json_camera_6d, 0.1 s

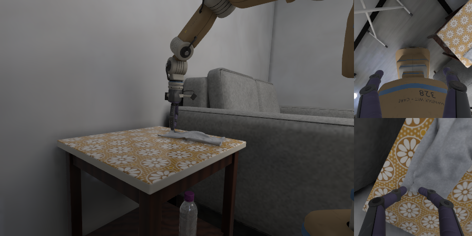R -15 31 776, -6 99 16, -16 15 -98, 24, tips 0 -22 145, 0 19 146. L 101 -276 85, -3 99 11, -9 -12 99, 126, tips 0 75 146, 0 -74 147. Camera 650, 3 -99 -11
{"right": {"position": [-0.015, 0.031, 0.776], "rotation": [0.986, 0.083, -0.144, -0.156, 0.150, -0.976], "gripper": 0.024, "thumb": [0.000, -0.022, 0.145], "index": [0.000, 0.019, 0.146]}, "left": {"position": [0.101, -0.276, 0.085], "rotation": [-0.996, -0.020, -0.092, -0.089, -0.115, 0.989], "gripper": 0.126, "thumb": [0.000, 0.075, 0.146], "index": [0.000, -0.074, 0.147]}}

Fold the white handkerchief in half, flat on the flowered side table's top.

{"right": {"position": [-0.015, 0.035, 0.777], "rotation": [0.986, 0.084, -0.144, -0.155, 0.153, -0.976], "gripper": 0.028, "thumb": [0.000, -0.023, 0.146], "index": [0.000, 0.022, 0.147]}, "left": {"position": [0.101, -0.276, 0.085], "rotation": [-0.996, -0.020, -0.092, -0.089, -0.115, 0.989], "gripper": 0.126, "thumb": [0.000, 0.075, 0.146], "index": [0.000, -0.074, 0.147]}}
